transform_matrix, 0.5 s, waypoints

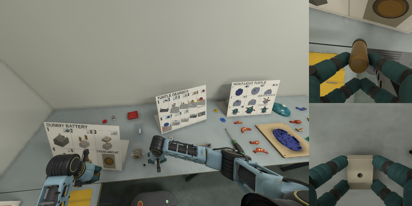R 331 -36 33, 0 0 -100, -2 100 0, 27, tips 19 -22 130, 19 22 131, -19 21 131, -19 -22 130. L 250 289 126, 0 0 -100, 10 -99 0, 16, tips 18 14 131, 19 -18 131, -19 -6 127, -19 5 128. Base. Camera 132 -6 742, 70 -5 -72, -8 -100 0
right matrix: -1.000 -0.017 0.000 0.331 -0.017 1.000 0.001 -0.036 0.000 0.001 -1.000 0.033; gripper: 0.027; thumb: 0.019 -0.022 0.130; index: 0.019 0.022 0.131; middle: -0.019 0.021 0.131; ring: -0.019 -0.022 0.130
left matrix: 0.995 0.101 0.004 0.250 0.101 -0.995 -0.001 0.289 0.004 0.001 -1.000 0.126; gripper: 0.016; thumb: 0.018 0.014 0.131; index: 0.019 -0.018 0.131; middle: -0.019 -0.006 0.127; ring: -0.019 0.005 0.128
base: 0.000 0.000 0.000

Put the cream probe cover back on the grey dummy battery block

right matrix: -1.000 -0.009 -0.001 0.366 -0.009 1.000 0.001 0.046 0.001 0.001 -1.000 0.077; gripper: 0.013; thumb: 0.019 -0.011 0.127; index: 0.019 0.003 0.124; middle: -0.019 0.002 0.124; ring: -0.019 -0.004 0.124
left matrix: 0.995 0.101 0.004 0.251 0.101 -0.995 -0.001 0.289 0.004 0.002 -1.000 0.126; gripper: 0.001; thumb: 0.018 0.003 0.127; index: 0.020 0.001 0.123; middle: -0.019 0.003 0.123; ring: -0.019 -0.003 0.124
